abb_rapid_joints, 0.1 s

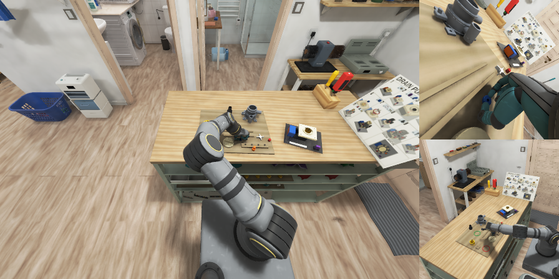R joints -53 62 -58 95 16 46 85, 514 -19 10, 0 0 -100, 13 -99 0, 6, tips 15 25 90, 15 51 91, 5 36 58. Torso joints 594. Base. Head 0 53. Camera 14 159 678, 60 0 -80, 0 -100 0
MoveAbsJ [-53.4,61.8,-57.5,95.4,15.6,46.2,85.3], vmax, fine, tool0;
g_MoveTo 5.9;
Set_thumb [14.7,25.3,90.4];
Set_index [15.0,51.2,90.7];
Set_middle [5.2,36.4,58.1];
Set_torso [593.8];
Set_base [0.0,0.0,0.0];
Set_head [-0.1,52.9];

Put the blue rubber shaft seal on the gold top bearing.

MoveAbsJ [-53.9,60.0,-58.9,95.4,14.7,47.8,84.6], vmax, fine, tool0;
g_MoveTo 0.0;
Set_thumb [14.8,27.4,89.1];
Set_index [15.0,48.2,90.7];
Set_middle [5.2,36.4,57.1];
Set_head [0.1,52.9];
